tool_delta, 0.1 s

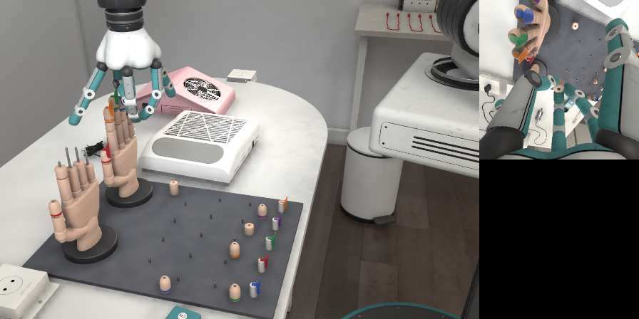R -186 359 799, 0 100 0, 66 0 -75, 11, tips 0 -13 145, 95 -31 143, 8 10 146, -8 11 147, -100 -32 140. Camera 598, 0 50 87, 100 1 0

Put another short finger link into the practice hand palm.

R480499459500500482501t500527479i496501502m483477480r517477480l500500500
